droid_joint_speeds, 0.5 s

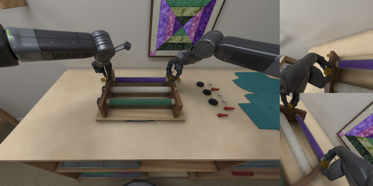R joints 118 43 -105 89 91 -54 22, 609 -174 130, 0 -1 -100, 89 45 -1, 20, tips 16 29 124, 23 65 125, 7 65 125, -10 43 56, -22 42 51. L joints 127 26 -119 89 79 -77 95, 611 165 129, 0 -1 -100, -84 -54 0, 20, tips 14 -30 123, 23 -65 125, 6 -65 124, -10 -43 56, -22 -41 51. Torso joints 195. Base. Head 0 36. Camera 153 -1 461, 71 0 -70, 0 -100 0

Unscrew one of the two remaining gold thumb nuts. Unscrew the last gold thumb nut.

[-0.57, -0.33, 0.94, -0.97, 0.69, -0.99, -2.43, 0.94, 0.000, 0.000, 0.000, 0.000, 0.000, 0.000, 0.000, 0.000, 0.000, 0.000, 0.000, 0.000, 0.000, 0.000, 0.000, -0.22, -0.57, -0.03, -1.00, 0.50, -0.90, 1.06, 0.94, 0.000, 0.000, 0.000, 0.000, 0.000, 0.000, 0.000, 0.000, 0.000, 0.000, 0.000, 0.000, 0.000, 0.000, 0.000, -0.001, 0.000, 0.000, 0.000, 0.00, 0.00]
